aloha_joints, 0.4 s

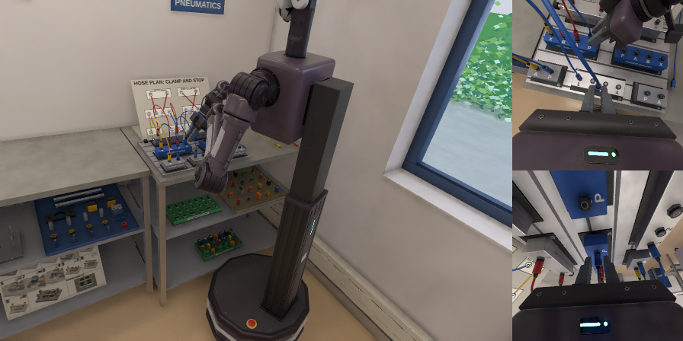R joints 38 25 -47 90 -65 -29 52, 515 15 928, 22 52 -82, -92 39 0, 22. L joints 3 24 -41 133 -60 -91 96, 360 32 976, 56 -11 -82, -20 -98 0, 11. Torso joints 814. Base. Camera -457 1032 1612, 43 -75 -51, -82 -56 14
[0.056, 0.410, -0.719, 2.325, -1.050, -1.580, 1.682, 0.10, 0.665, 0.438, -0.825, 1.579, -1.136, -0.514, 0.900, 0.20, 0.814, 0.000, 0.000, 0.000]

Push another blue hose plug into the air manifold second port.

[0.056, 0.410, -0.719, 2.325, -1.049, -1.580, 1.681, 0.00, 0.667, 0.547, -0.755, 1.716, -1.232, -0.428, 0.892, 0.20, 0.814, 0.000, 0.000, 0.000]
